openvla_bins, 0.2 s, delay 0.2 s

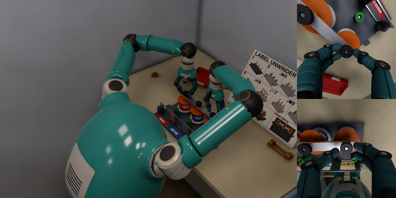R 293 58 1705, 2 77 64, 57 51 -64, 30, tips 0 -24 145, 12 23 146, -12 23 146. L 182 -36 1841, 1 78 63, -97 -15 20, 23, tips 0 22 146, 12 -18 147, -12 -19 147. Base. Camera 2104, -2 -78 -63

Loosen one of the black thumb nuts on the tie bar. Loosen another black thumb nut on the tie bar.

128 128 128 128 128 128 17 128 135 125 128 123 126 128 124 126 128 128 128 128 128 128 14 128 126 128 128 129 127 128 129 128 128 128 128
